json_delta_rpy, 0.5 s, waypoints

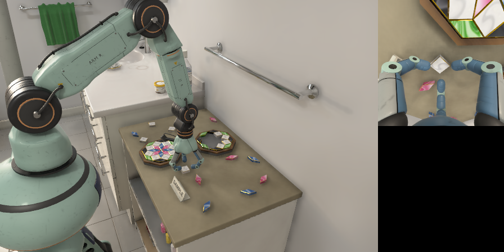R 440 51 21, 0 0 -100, 97 23 0, 44, tips 0 -31 132, 26 15 132, -25 15 132. Base. Camera 73 -761 732, 37 78 -51, 90 -43 -1

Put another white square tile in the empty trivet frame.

{"arm": {"position": {"x": -1.0, "y": -1.5, "z": -17.2}, "rotation": {"roll": 0.0, "pitch": 0.1, "yaw": -0.6}, "thumb": {"thumb_x": 0.0, "thumb_y": 0.1, "thumb_z": 0.0}, "index": {"index_x": -0.3, "index_y": -0.4, "index_z": -0.1}, "middle": {"middle_x": 0.1, "middle_y": 0.1, "middle_z": -0.1}}}
